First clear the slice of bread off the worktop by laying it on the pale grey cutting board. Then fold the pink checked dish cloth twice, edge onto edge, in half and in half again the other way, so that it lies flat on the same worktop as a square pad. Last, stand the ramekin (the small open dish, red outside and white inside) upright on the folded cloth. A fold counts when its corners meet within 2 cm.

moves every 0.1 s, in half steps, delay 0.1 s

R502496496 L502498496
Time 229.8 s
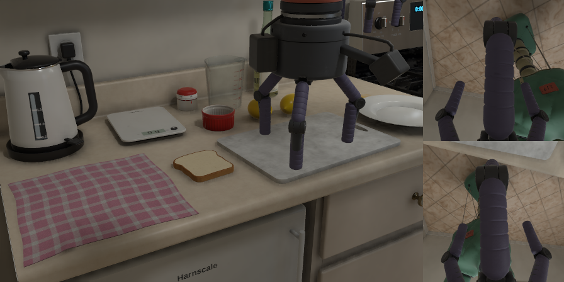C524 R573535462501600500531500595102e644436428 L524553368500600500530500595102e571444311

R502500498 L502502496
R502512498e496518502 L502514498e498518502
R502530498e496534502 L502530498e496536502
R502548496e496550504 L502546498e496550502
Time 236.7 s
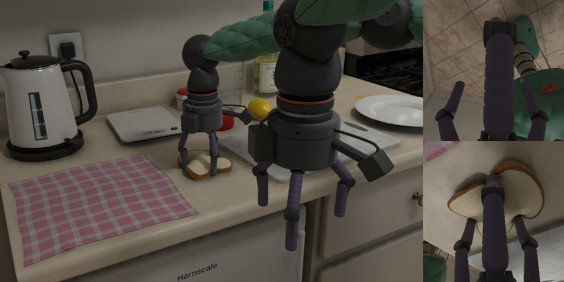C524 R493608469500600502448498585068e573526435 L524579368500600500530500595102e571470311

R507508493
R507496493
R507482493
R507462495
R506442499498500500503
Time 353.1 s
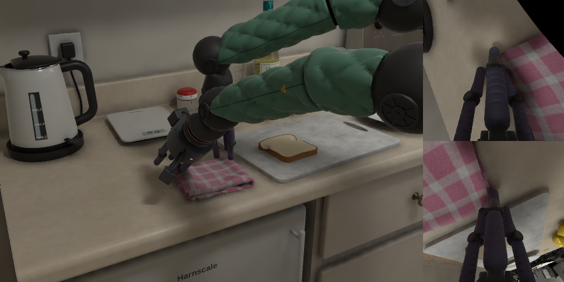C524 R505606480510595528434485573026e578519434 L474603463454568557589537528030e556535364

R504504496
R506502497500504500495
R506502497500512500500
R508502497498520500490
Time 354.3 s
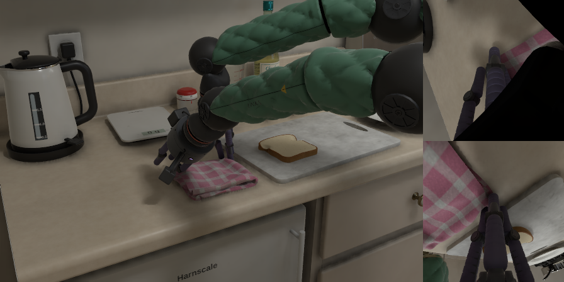C524 R507606479516596523458485590016e576524434 L474603463454568557589537528030e556535364

R502490498 L503488492
R500478500 L501478490
R498462504 L490470481
R497452510 L481466472
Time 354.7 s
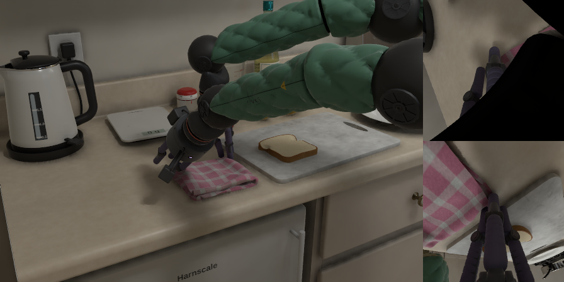C524 R506604480516596523458486590016e576523434 L474601462454568557589536528031e555532363

R494450517 L470464461
R491454523 L470470459
R492468519 L477478469
hold
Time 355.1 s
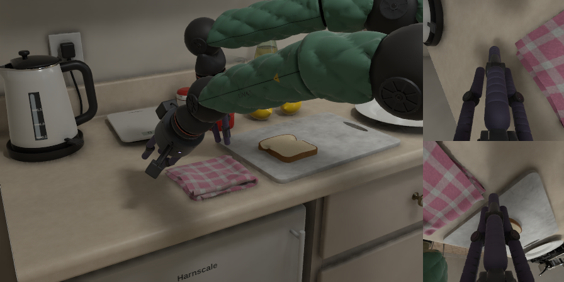C524 R504596484516596523458486590016e574525434 L468597456454568557589537528032e552529359

hold
hold
hold
hold
hold
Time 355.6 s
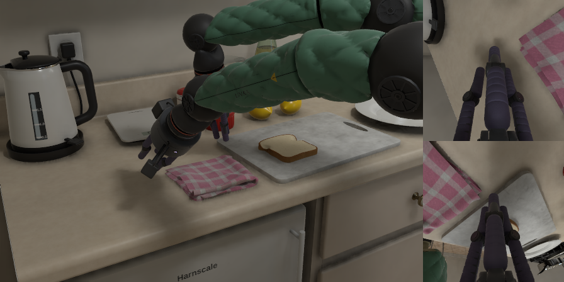C524 R504596484517596523458486590016e574525434 L468596456454568557589537528032e552529359

R505496494
hold
hold
hold
R516496484498516500523 L508498501502502500500
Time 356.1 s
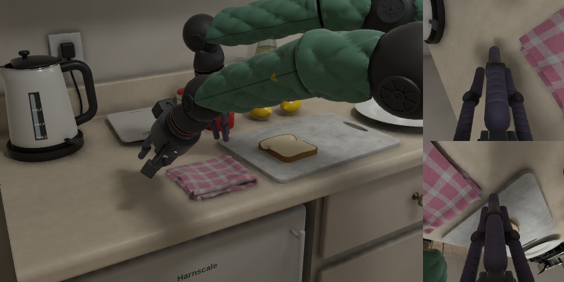C524 R504596484516596523458486590016e574525434 L468596456454568557589537528032e552529359

R529498473498532500540 L513498505504506502500
R536500464496542502540 L517500510504508502500
R538502462496544502540 L515498510506508505500
R538502464496544500540 L515498510506506505500
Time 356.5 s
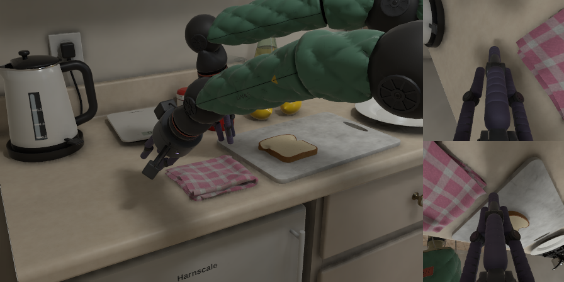C524 R509597480520596518475487596031e577520434 L469597457455567559589537526032e552528359

R538504464496544500540 L513500511506506503500
R536508464496544500540 L515500514506508503500
R534512463496544500540 L517504514506510503500
R530520467496538500540 L517508512506510505500
